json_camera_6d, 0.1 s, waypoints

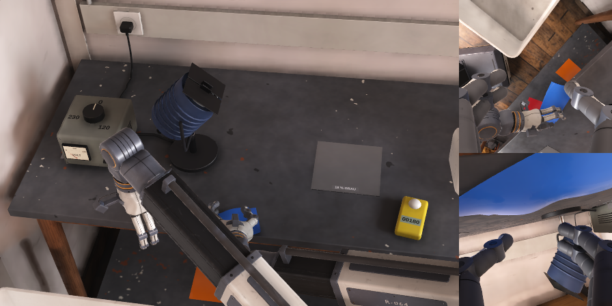R 1 144 1794, -8 -41 91, -99 -5 -10, 54, tips 0 -36 145, 12 35 146, -12 35 146. L -192 160 1532, 6 68 73, -44 -64 63, 70, tips 0 45 145, 12 -43 147, -12 -43 147. Camera 1453, -6 -69 -73
{"right": {"position": [0.001, 0.144, 1.794], "rotation": [-0.086, 0.910, 0.405, -0.993, -0.048, -0.105], "gripper": 0.054, "thumb": [0.000, -0.036, 0.145], "index": [0.012, 0.035, 0.146], "middle": [-0.012, 0.035, 0.146]}, "left": {"position": [-0.192, 0.160, 1.532], "rotation": [-0.897, 0.353, -0.264, -0.438, -0.638, 0.634], "gripper": 0.070, "thumb": [0.000, 0.045, 0.145], "index": [0.012, -0.043, 0.147], "middle": [-0.012, -0.043, 0.147]}}

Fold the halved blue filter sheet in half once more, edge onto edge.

{"right": {"position": [0.007, 0.144, 1.808], "rotation": [-0.070, 0.916, 0.396, -0.993, -0.025, -0.118], "gripper": 0.062, "thumb": [0.000, -0.040, 0.145], "index": [0.012, 0.039, 0.146], "middle": [-0.012, 0.039, 0.146]}, "left": {"position": [-0.192, 0.160, 1.531], "rotation": [-0.897, 0.353, -0.265, -0.438, -0.638, 0.634], "gripper": 0.070, "thumb": [0.000, 0.045, 0.146], "index": [0.012, -0.043, 0.147], "middle": [-0.012, -0.043, 0.147]}}
